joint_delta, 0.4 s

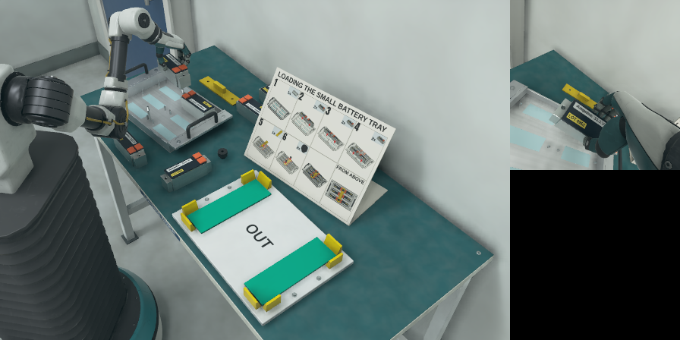R joints 41 0 100 -26 -107 29, 546 -302 194, 1 0 -100, 72 -69 1, 42, tips 15 17 124, 21 74 126, 4 75 125, -13 74 122, -27 73 109. Torso joints 335. Base. Camera -830 -827 1104, 71 13 -70, 17 -99 -1

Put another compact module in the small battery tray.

R501503502504497500485t499531491i500483496m500492498r501495499l500498500 B509522552
